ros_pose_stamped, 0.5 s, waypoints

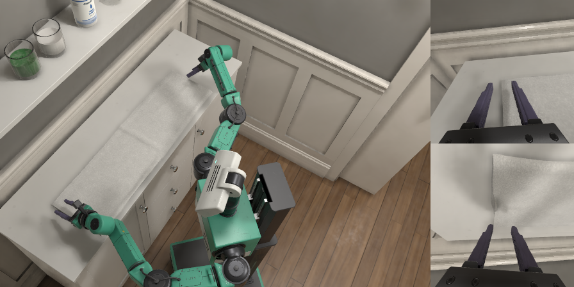R -10 -760 96, 48 -34 -81, 70 70 12, 40. L 617 -218 61, 63 -63 -46, -71 -71 0, 41. Camera 333 463 1517, -21 -49 -85, -96 25 9
right_pose: {position: {x: -0.0100, y: -0.7604, z: 0.0958}, orientation: {x: 0.382, y: 0.872, z: -0.061, w: 0.300}}
right_gripper: {position: 0.0402}
left_pose: {position: {x: 0.6175, y: -0.2180, z: 0.0612}, orientation: {x: 0.788, y: -0.326, z: 0.482, w: 0.199}}
left_gripper: {position: 0.0414}

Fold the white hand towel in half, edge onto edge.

right_pose: {position: {x: -0.0868, y: -0.8321, z: 0.0955}, orientation: {x: 0.292, y: 0.891, z: -0.303, w: 0.173}}
left_pose: {position: {x: 0.6175, y: -0.2171, z: 0.0610}, orientation: {x: 0.788, y: -0.326, z: 0.482, w: 0.200}}
